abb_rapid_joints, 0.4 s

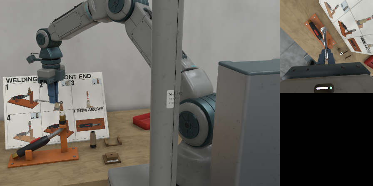R joints -25 42 17 74 -13 66 -15, 561 352 1027, 0 0 -100, 85 -52 0, 8. Torso joints 555. Base. Camera -571 330 1373, 93 -25 -28, -26 -97 1
MoveAbsJ [-25.1,42.4,17.0,73.8,-12.6,65.7,-15.3], vmax, fine, tool0;
g_MoveTo 8.0;
Set_torso [555.1];
Set_base [0.0,0.0,0.0];

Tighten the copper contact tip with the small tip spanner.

MoveAbsJ [-25.0,42.8,16.9,74.5,-12.7,64.5,-15.2], vmax, fine, tool0;
g_MoveTo 0.0;
